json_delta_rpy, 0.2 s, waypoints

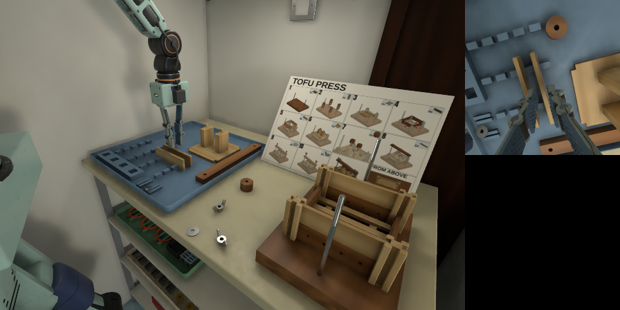R 412 296 80, 0 0 -100, 93 37 0, 19. Base. Camera 232 -384 382, 45 77 -46, 87 -49 2

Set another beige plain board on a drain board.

{"arm": {"position": {"x": 0.4, "y": -1.3, "z": -8.0}}, "base": {"forward": -0.1, "left": -0.2, "turn_left": 0.0}}
